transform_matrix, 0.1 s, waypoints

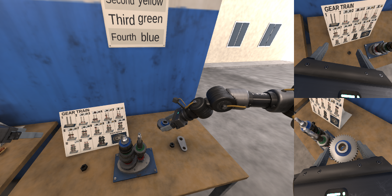R 521 -203 1045, 41 56 -72, 81 -59 0, 84. L 515 409 1116, 59 -27 -77, -41 -91 0, 88. Base. Head -11 30. Camera 139 -18 1448, 85 -17 -50, -20 -98 0
right matrix: 0.431 0.806 0.405 0.521 0.582 -0.592 0.558 -0.203 0.690 -0.005 -0.724 1.045; gripper: 0.084
left matrix: 0.699 -0.412 0.585 0.515 -0.315 -0.911 -0.266 0.409 0.643 0.001 -0.766 1.116; gripper: 0.088
base: 0.000 0.000 0.000
head: -0.199 0.522

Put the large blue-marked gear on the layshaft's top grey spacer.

right matrix: 0.405 0.826 0.392 0.496 0.598 -0.563 0.571 -0.126 0.692 0.003 -0.722 1.085; gripper: 0.065
left matrix: 0.691 -0.420 0.588 0.515 -0.323 -0.907 -0.269 0.410 0.646 -0.004 -0.763 1.116
base: 0.001 0.000 0.000
head: -0.200 0.525
